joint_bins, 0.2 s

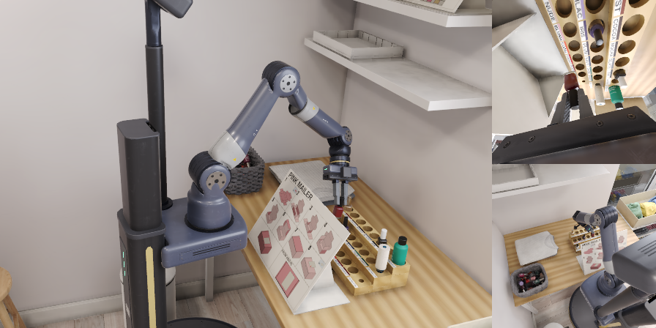R joints 3 43 84 -35 72 109, 481 -141 208, -25 -54 -80, 97 -15 -20, 17. Torso joints 534. Base. Camera -482 -1271 1034, 42 80 -44, 89 -45 4

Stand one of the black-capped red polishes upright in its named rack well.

139 134 122 133 127 146 29 128 128 128 128
